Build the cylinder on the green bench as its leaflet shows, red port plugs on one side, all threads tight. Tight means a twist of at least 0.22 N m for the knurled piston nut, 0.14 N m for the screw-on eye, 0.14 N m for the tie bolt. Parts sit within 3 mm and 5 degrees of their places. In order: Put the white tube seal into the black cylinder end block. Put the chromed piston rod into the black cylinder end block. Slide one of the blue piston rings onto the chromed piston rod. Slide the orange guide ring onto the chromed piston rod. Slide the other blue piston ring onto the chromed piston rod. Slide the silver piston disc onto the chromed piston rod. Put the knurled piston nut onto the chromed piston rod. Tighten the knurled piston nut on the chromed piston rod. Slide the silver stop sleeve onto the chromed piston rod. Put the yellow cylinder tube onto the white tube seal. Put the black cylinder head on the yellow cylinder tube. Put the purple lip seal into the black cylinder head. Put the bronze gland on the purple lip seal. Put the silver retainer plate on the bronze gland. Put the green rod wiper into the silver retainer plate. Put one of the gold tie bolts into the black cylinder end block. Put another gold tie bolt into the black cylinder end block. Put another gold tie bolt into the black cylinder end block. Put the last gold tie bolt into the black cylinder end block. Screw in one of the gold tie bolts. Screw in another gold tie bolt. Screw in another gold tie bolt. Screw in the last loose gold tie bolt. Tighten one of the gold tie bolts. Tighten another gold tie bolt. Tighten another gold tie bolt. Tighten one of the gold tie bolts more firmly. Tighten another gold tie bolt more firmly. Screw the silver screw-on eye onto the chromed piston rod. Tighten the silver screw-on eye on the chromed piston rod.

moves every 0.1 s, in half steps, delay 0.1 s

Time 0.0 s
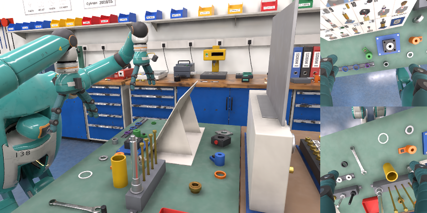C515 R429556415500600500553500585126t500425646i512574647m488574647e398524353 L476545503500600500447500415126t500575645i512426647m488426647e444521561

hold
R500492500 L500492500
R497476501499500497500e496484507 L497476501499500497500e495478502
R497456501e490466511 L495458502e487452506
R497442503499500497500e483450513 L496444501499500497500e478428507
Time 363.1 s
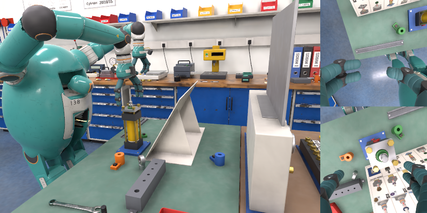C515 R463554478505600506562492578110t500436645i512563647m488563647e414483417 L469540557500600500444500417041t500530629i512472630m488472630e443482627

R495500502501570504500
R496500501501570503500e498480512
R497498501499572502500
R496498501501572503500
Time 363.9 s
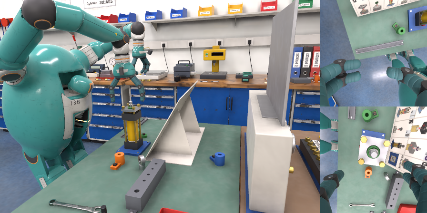C515 R461554478505600501598496481110t500436645i512563647m488563647e413475422 L469540557500600500444500417041t500530629i512472630m488472630e443482627

R494502500501570504500
R496500501501570503500e495482513
R497500501501566503500
R497502501501562503500
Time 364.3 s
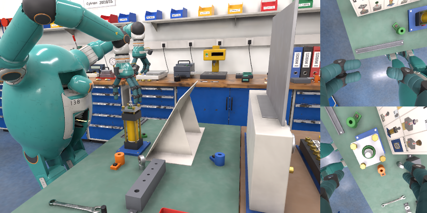C515 R460554478502600500575499433110t500436645i512563647m488563647e413472425 L469540557500600500444500417041t500530629i512472630m488472630e443482627

R497506501501548503500
R498510499499532502500
R499522502499516502500e506500508
R499534502e510506508
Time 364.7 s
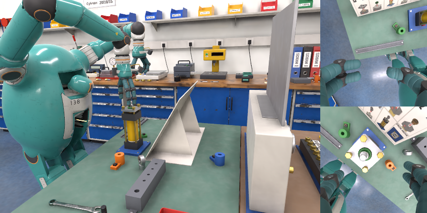C515 R460555478500600500545500411110t500436645i512563647m488563647e413471426 L469540557500600500444500417041t500530629i512472630m488472630e443482627

R500538500
R501534498
R500520500
hold
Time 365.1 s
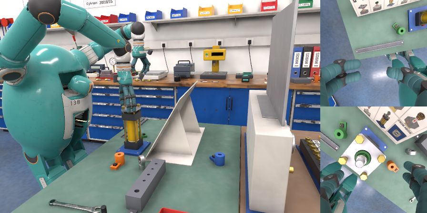C515 R460563478499600500543500410110t500436645i512563647m488563647e415473428 L469540557500600500444500417041t500530629i512472630m488472630e443482627

hold
hold
hold
R519500494
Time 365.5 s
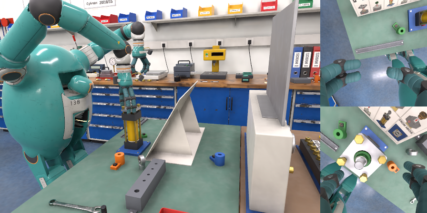C515 R460564479499600500544500410110t500436645i512563647m488563647e415473428 L469540557500600500444500417041t500530629i512472630m488472630e443482627

R532500492
R522500503
R509500518
R511500523
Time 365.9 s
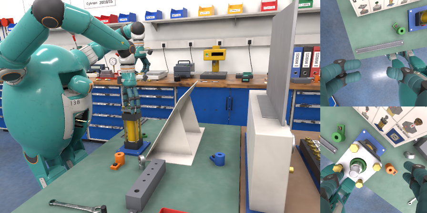C515 R464564478499600500544500410110t500436646i512563647m488563647e417475428 L469540557500600500444500417041t500530629i512472630m488472630e443482627

R519500524
R526500511
R525500496t500503501
R518500485t500504501
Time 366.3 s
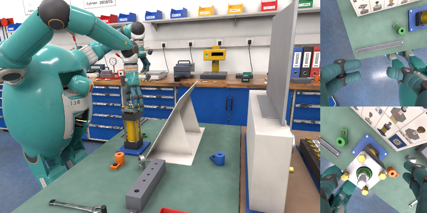C515 R467564482499600500544500410114t500433645i512563647m488563647e419476432 L469540557500600500444500417041t500530629i512472630m488472630e443482627

R512500479
R512500477t500507502
R512500483t500510502
R501500517t500510502e504496518
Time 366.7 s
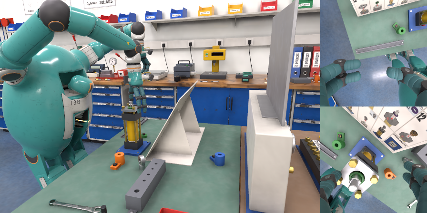C515 R470564479500600500543500410113t500433645i512563647m488563647e420478431 L469540557500600500444500417041t500530629i512472630m488472630e443482627

R486500546e506488532
R452500517
R428504469t500498500
R466500457t500496499
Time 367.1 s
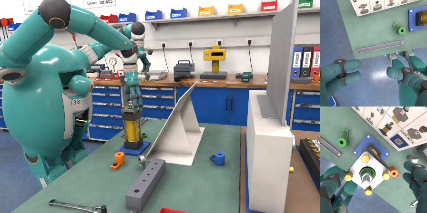C515 R466564483499600500543500410106t500440646i512563647m488563647e419476433 L469540557500600500444500417041t500530629i512472630m488472630e443482627

R513502475
R525502502
R513500519500500500500
R510500520
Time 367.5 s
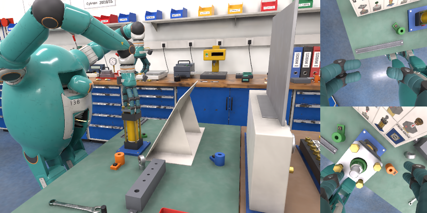C515 R463564478499600500544500410109t500437645i512563647m488563647e417475428 L469540557500600500444500417041t500530629i512472630m488472630e443482627

R519500519t500499500
R525500508
R526500498
R519498487t500504501
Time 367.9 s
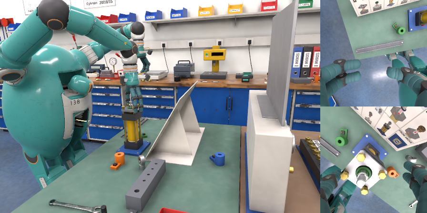C515 R466564482499600500544501410114t500432644i512563647m488563647e419477431 L468540557500600500444500417041t500530629i512472630m488472630e443482627

R513498479t500506502
R514500477t500508502
R513500481t500510503e500500500
R501500517t500511503e506494519
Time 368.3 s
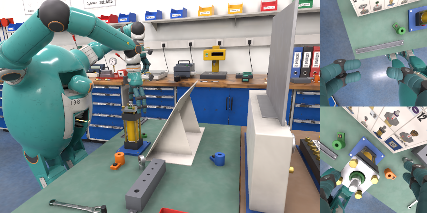C515 R470564479500600500543500410114t500432645i512563647m488563647e420478431 L469540557500600500444500417041t500530629i512472630m488472630e443482627

R485500545t500510502e509490530
R453500514
R431498466t500499500
R464502456t500496499
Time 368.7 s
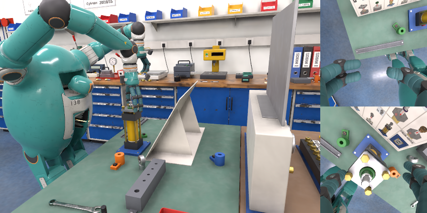C515 R464564482500600500543500410107t500439646i512563647m488563647e419475432 L469540557500600500444500417041t500530629i512472630m488472630e443482627

R513502475
R525502502
R514500520
R511500523
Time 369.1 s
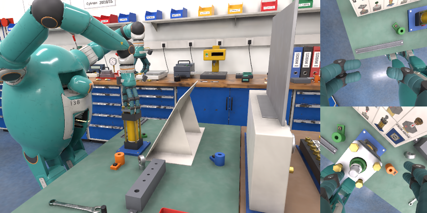C515 R463564478499600500544501410109t500437646i512563647m488563647e417475428 L469540557500600500444500417041t500530629i512472630m488472630e443482627

R519500519t500499500
R527498509
R528498499
R521500488t500504501
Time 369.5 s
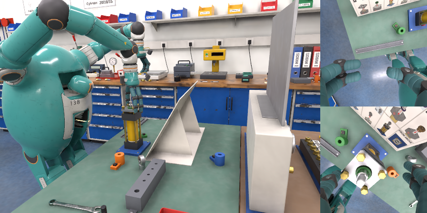C515 R467564482499600500544501410114t500432645i512563647m488563647e419477431 L469540557500600500444500417041t500530629i512472630m488472630e443482627

R513500479t500506501
R512500479t500507501
R511500485t500510502
R502502520t500509502e507496522
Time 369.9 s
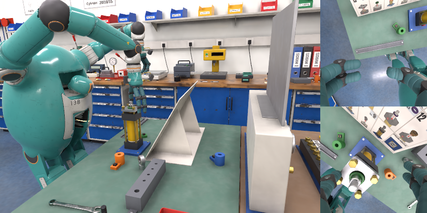C515 R470564479500600500543500410113t500433645i512563647m488563647e420478431 L469540557500600500444500417041t500530629i512472630m488472630e443482627

R488502549t500507502
R452502516
R425500466t500499500
R444498460t500496499
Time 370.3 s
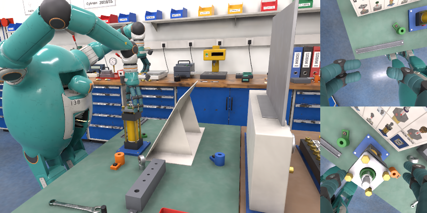C515 R464564483500600500544500410107t500439646i512563647m488563647e420476433 L469540557500600500444500417041t500530629i512472630m488472630e443482627

R479500482
hold
hold
hold
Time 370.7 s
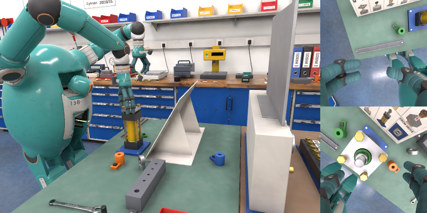C515 R459564479500600500544500410110t500436646i512563647m488563647e415473427 L469540557500600500444500417041t500530629i512472630m488472630e443482627

hold
hold
R501500498
hold
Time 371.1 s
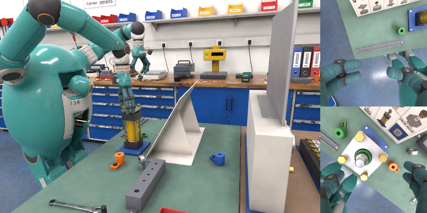C515 R459564478500600500544500410110t500436645i512563647m488563647e415473427 L469540557500600500444500417041t500530629i512472630m488472630e443482627

hold
hold
R519498494
R537498491
R526500505
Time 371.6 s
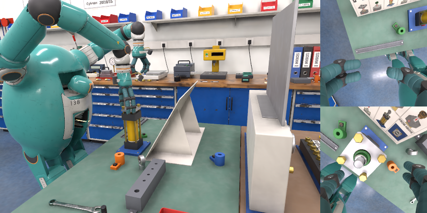C515 R460564478500600500544500410110t500436645i512563647m488563647e415474427 L468540557500600500444500417041t500530629i512472630m488472630e443482627

R509500518e508498520
R509498522
R518500523t500498500
R527500513t500498500
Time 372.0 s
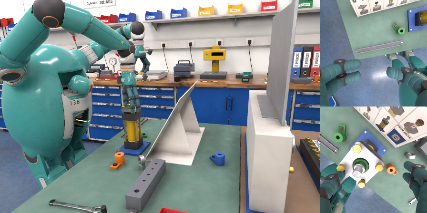C515 R463564480499600500545500411109t500437646i512563647m488563647e417475430 L468539557500600500444500417041t500530629i512472630m488472630e443482627

R528500497
R522500484
R513500479t500505501
R510500476t500507501
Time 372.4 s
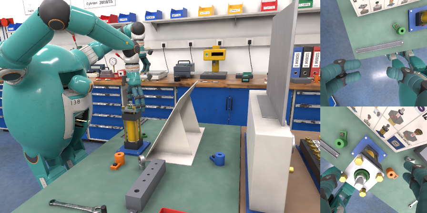C515 R469564481499600501544501410116t500430644i512563647m488563647e420477432 L469540557500600500444500417041t500530629i512472630m488472630e443482627

R510500482t500509502
R501502517t500510502
R484502547
R450502517t500502501e484476497
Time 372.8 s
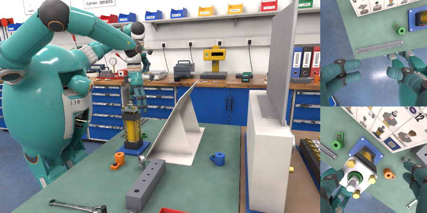C515 R470564480499600501543501410109t500437646i512563647m488563647e420478432 L469540557500600500444500417041t500530629i512472630m488472630e443482627

R429502465t500498500e460468457
R465500454t500497500
R515500474t500498499
R528500503
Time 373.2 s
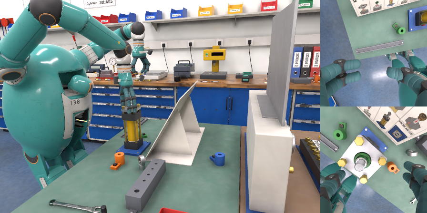C515 R460564478500600500544500410109t500438646i512563647m488563647e415474428 L468540557500600500444500417041t500530629i512472630m488472630e443482627

R514500522
R511498525t500499500
R520498522
R528500510
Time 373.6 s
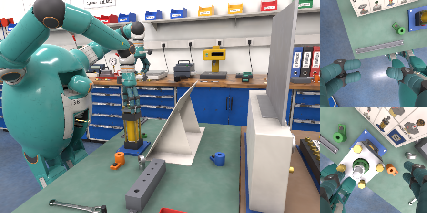C515 R463564480499600500545501411110t500437645i512563647m488563647e418475430 L468540557500600500444500417041t500530629i512472630m488472630e443482627

R528502497
R520500486t500504501
R512500477t500506502
R513500475t500507502
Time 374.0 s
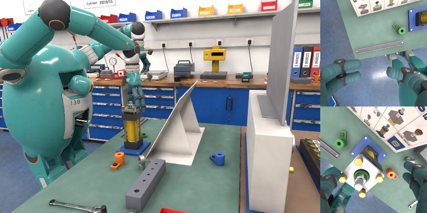C515 R469564481499600501544501410115t500431644i512563647m488563647e420477431 L469540557500600500444500417041t500530629i512472630m488472630e443482627

R510500482t500510502
R500500519t500510502
R485500550t500508501e509490535
R454500518e485474501
